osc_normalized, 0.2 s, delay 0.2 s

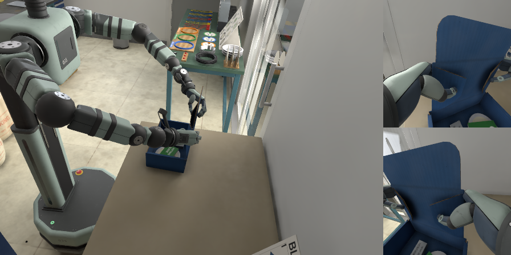R 639 -169 998, 9 83 -55, 99 -11 0, 16, tips 13 27 103, 17 54 104, 3 56 104, -10 53 102. L 654 -37 998, -8 -84 -54, -100 10 0, 15, tips 12 -26 103, 18 -53 104, 3 -54 104, -10 -57 101. Base. Camera 633 -926 1628, 1 78 -62, 99 6 9

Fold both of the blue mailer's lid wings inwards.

[0.000, 0.000, 0.000, 0.000, 0.000, 0.000, 0.88, 0.005, 0.030, -0.014, 0.000, -0.020, -0.004, 0.000, 0.000, 0.000, 0.000, -0.006, -0.005, 0.000, 0.000, 0.000, 0.000, 0.000, 0.000, 1.00, -0.001, -0.012, -0.003, 0.000, 0.010, -0.002, 0.000, 0.016, 0.007, 0.000, 0.000, 0.000, 0.000, 0.000, 0.000]
